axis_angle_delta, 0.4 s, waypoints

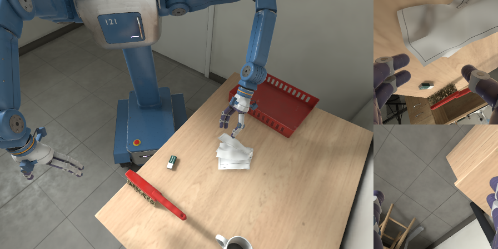R 670 -225 199, 2 0 -100, 0 100 0, 126, tips 0 -75 146, 12 74 147, -12 74 147. L 516 375 100, 45 -39 -81, 90 19 40, 64, tips 0 41 145, 12 -40 146, -12 -40 146. Camera 997 153 799, -60 6 -80, 13 99 -2

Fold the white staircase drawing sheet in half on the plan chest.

right position: 0.0 0.1 0.0; rotation: -0.94 0.33 -0.11 0.1
left position: 0.0 0.4 0.8; rotation: 0.65 0.37 -0.66 7.6; gripper: 8.7; thumb: 0.0 1.2 0.0; index: 0.0 -1.2 0.0; middle: 0.0 -1.2 0.0
